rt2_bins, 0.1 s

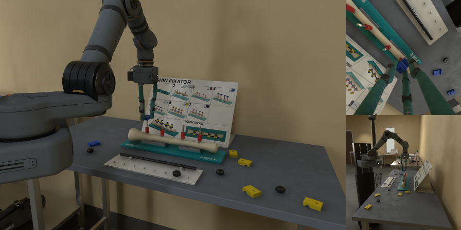R 476 313 990, 0 0 -100, -73 -68 0, 35. Base. Camera 109 -679 1273, 43 87 -26, 90 -44 2

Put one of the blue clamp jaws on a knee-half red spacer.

0 128 128 127 128 128 128 204 128 128 128
